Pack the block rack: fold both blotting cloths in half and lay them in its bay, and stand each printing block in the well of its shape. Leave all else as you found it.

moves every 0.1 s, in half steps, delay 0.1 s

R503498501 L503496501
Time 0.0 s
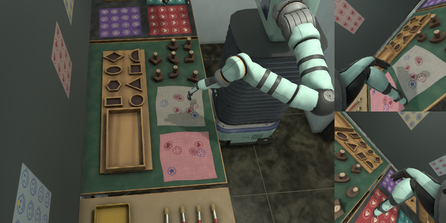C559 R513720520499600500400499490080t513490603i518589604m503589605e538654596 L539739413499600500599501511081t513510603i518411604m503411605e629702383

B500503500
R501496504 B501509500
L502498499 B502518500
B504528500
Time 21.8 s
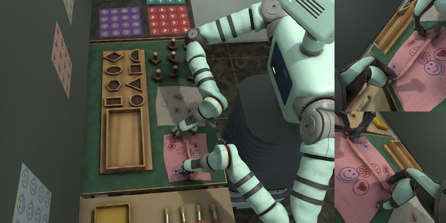C559 R524772387498600500402498478056t513504604i517569605m504575605e533718466 L527768348499600499600501498000t510459601i517456605m503451604e599731291

Rt500506500i500495500
Rt500506500i500495500
hold
Rt500506500i500495500 Lt507477487
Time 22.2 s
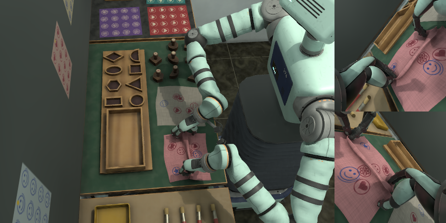C559 R524772387498600500402498478052t512506604i517567605m503576605e533718466 L527768348499600499600501498000t509459601i517456605m503450604e599731291

hold
Rt500506500
Ri500499500
Lt507477486
Rt501505500
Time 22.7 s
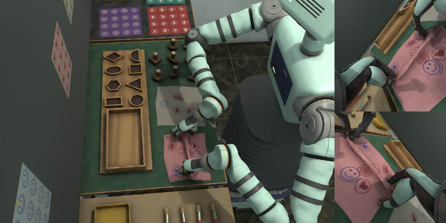C559 R524771387498600500402498478050t512509604i517567606m504576605e533718466 L527768348499600499600501498000t509459601i517456605m503450604e599731291

Ri501500500
R501500502
Lm501509496
Ri500497500m500498500
Rt501512499i500492499m500495500
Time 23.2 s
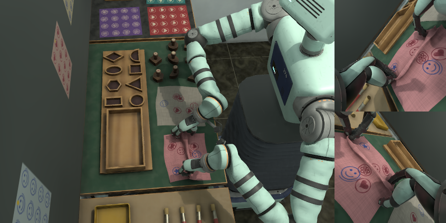C559 R524771387499600500402499478049t513510604i518567605m504576605e533718466 L527768348499600499600501498000t509458601i517457605m503450604e599731291

Rt501520497i500486498m500492500
Rt502523495i500485497m500492499
Rt502520495i500487497m500491499
R503500503t501513496i499491498m500490499
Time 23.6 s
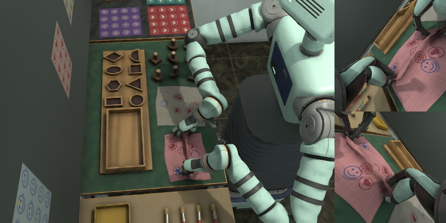C559 R524772387499600500402499478020t514529602i518553603m504570604e533718466 L527768348499600499600501498000t509458601i517457605m503450604e599731291

Ri499493498m500491499
Rt500505499i500494499m500492499
Rt500505499i500494499m500493500
Rt500506499i500493499m500494500
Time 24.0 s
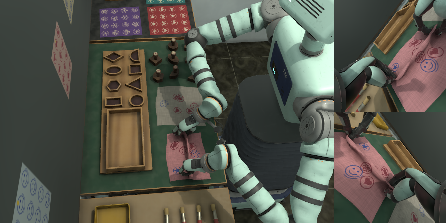C559 R524772387499600500402499478005t514536600i517548603m504561603e533718466 L527768348499600499600501498000t509458601i517457605m503450604e599731291

Rt500507498i500492498m500495500
Rt501509497i500491497m500495499
Ri499490496m500495499
Rt501510496
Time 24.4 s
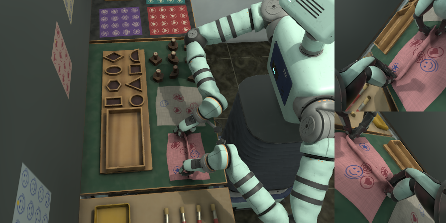C559 R524772387499600500402499478002t514537601i518547604m504555603e533718466 L527768348499600499600501498000t509458601i517457605m503450604e599731291

Rt501510496i499489496m500497500
hold
Rt502511496
Ri500488496m500498500
Rt501512495
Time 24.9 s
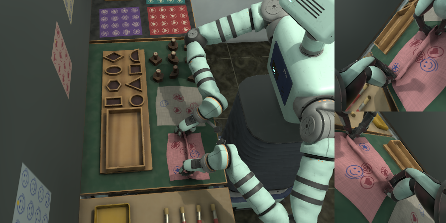C559 R524772387499600500402499478000t514537601i517547604m504552603e533718466 L527768348499600499600501498000t509458601i517457605m503450604e599731291

Ri499487495
Rt501513495i499487495m500498500
hold
Rm500498499
Rt501514494i498486495m500498499
Rm500498499
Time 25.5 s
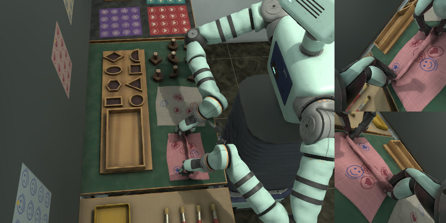C559 R524772387499600500402499478000t514537602i519546605m504550604e533718466 L527768348499600499600501498000t509458601i517457605m503449604e599731291

hold
Rt502515493i498486493m500498499
hold
Ri498485494
Ri499485494m500498500
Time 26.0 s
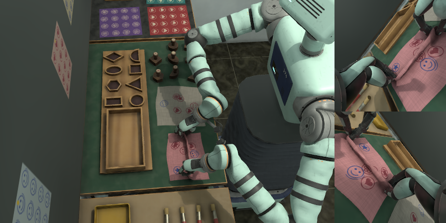C559 R524772387499600500402499478000t513537602i518546605m504549603e533718466 L527768348499600499600501498000t508458601i517457605m503449604e599731291

hold
hold
Rt503515493m500498499
Ri494489495
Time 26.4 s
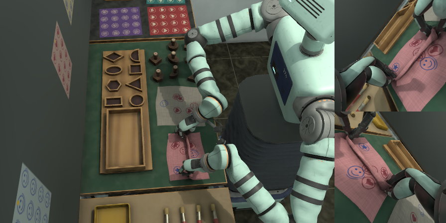C559 R524772387499600500402499478000t512538602i522543605m504549603e533718466 L527768348499600499600501498000t509458601i517457605m503449604e599731291

hold
hold
Rt505514494i498487494
hold
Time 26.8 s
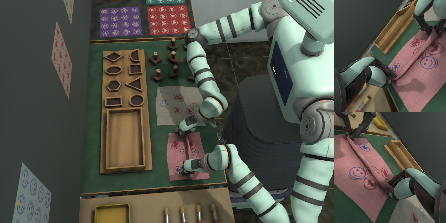C559 R524771386499600500402499478000t508539601i517544605m503550604e533718466 L527768347499600499600501498000t509458601i517457605m503449604e599731291

Ri500486494
hold
hold
hold
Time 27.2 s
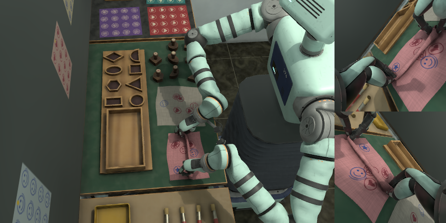C559 R524771387499600500402499478000t507538602i516544605m503551604e533718466 L527768348499600499600501498000t509458601i517457605m503449604e599731291

hold
hold
hold
hold
hold
hold
R501500502
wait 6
R503496501 L501494502t508478488
R503492501 L501490502t507481489i499517491m501508497
R501486502 L503486501t507482491i499516492m501507497
R501482502 L503482501t507483491i499515492
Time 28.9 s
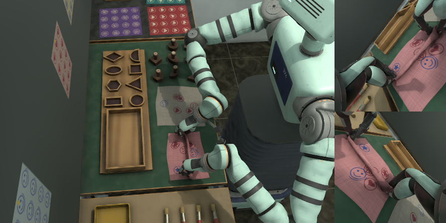C559 R524771387499600500402499478000t507539602i516544605m503551604e533718466 L527767348499600499600501498000t509458601i517457605m503449604e599731291

R503480501 L501480502t506484492i499514493m500507498
R503478501 L501480502t506485492
R501474502 L503476501t506485493
R501470502 L503472503
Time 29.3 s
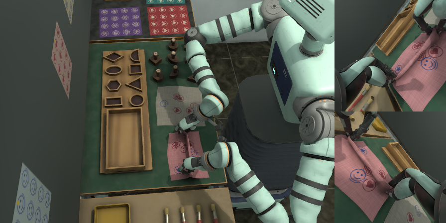C559 R524767386499600500402499478000t507539602i516544605m503551604e532716466 L527764348499600499600501498000t509459601i518457605m503449605e598729290

R501466502 L501468504t506486493m500506497
R503464501 L501466504i499513494
R503462503 L503464503
R501462504 L503462503
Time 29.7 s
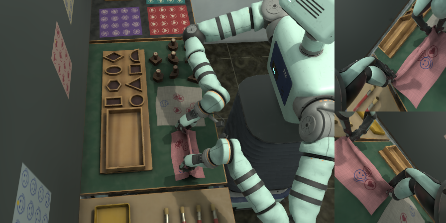C559 R524761386499600500402499478000t507539602i516544605m503551604e531713466 L527758348499600499600501498000t508459602i517457605m503449605e596726289

R501462502 L503462503
R499462503 L503462501
R501462502 L503462501
R503462501 L503462501
